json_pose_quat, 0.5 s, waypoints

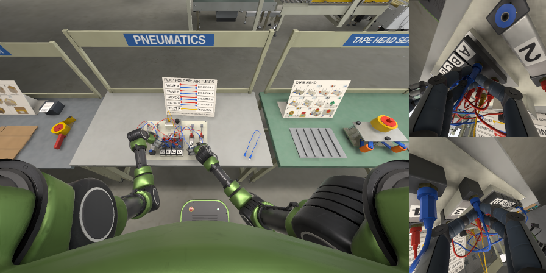R 489 94 82, 32 63 -71, -69 67 28, 2, tips 0 -9 143, 12 12 146, -12 10 145. L 530 304 79, 4 -47 -88, 76 59 -28, 0, tips 0 4 142, 12 -18 148, -12 -4 143. Base. Head 0 60. Camera 93 0 938, 50 0 -86, 0 -100 0
{"right": {"position": [0.489, 0.094, 0.082], "rotation": [0.276, -0.314, 0.870, 0.260], "gripper": 0.002, "thumb": [0.000, -0.009, 0.143], "index": [0.012, 0.012, 0.146], "middle": [-0.012, 0.010, 0.145]}, "left": {"position": [0.530, 0.304, 0.079], "rotation": [0.119, 0.400, 0.884, -0.213], "gripper": 0.000, "thumb": [0.000, 0.004, 0.142], "index": [0.012, -0.018, 0.148], "middle": [-0.012, -0.004, 0.143]}, "base": [0.000, 0.000, 0.000], "head": [0.002, 1.046]}

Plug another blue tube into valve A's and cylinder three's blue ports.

{"right": {"position": [0.491, 0.094, 0.076], "rotation": [0.270, -0.314, 0.873, 0.257], "gripper": 0.028, "thumb": [0.000, -0.024, 0.146], "index": [0.012, 0.022, 0.147], "middle": [-0.012, 0.023, 0.147]}, "left": {"position": [0.529, 0.301, 0.074], "rotation": [0.116, 0.400, 0.884, -0.214], "gripper": 0.029, "thumb": [0.000, 0.025, 0.146], "index": [0.012, -0.022, 0.147], "middle": [-0.012, -0.024, 0.147]}, "base": [-0.001, 0.000, 0.000]}
